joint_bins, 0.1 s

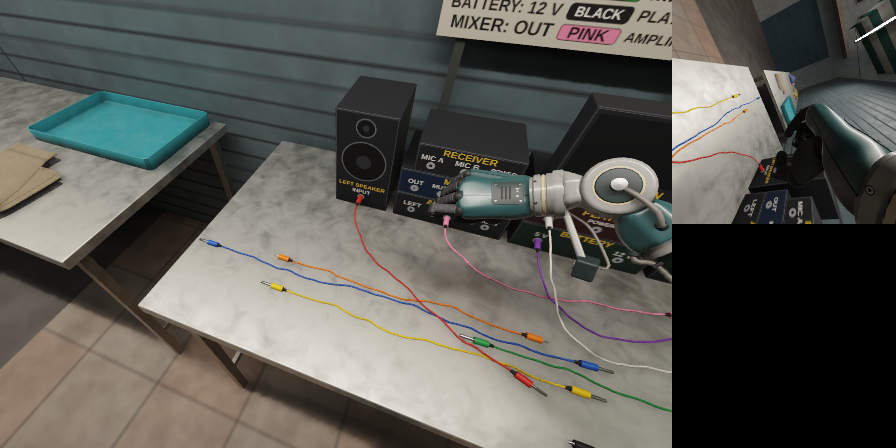R joints 15 71 -8 113 -64 55 101, 488 -220 261, 52 27 -81, 0 95 31, 13, tips 17 27 106, 17 67 108, 6 43 74, -10 40 66, -21 39 60. Torso joints 711. Base. Camera 130 -10 651, 67 -3 -74, -5 -100 0

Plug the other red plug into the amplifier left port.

142 127 108 125 129 135 124 35 128 128 128 128 128 128 128 128 128 128 128 128 128 128 128 128 128 128 128
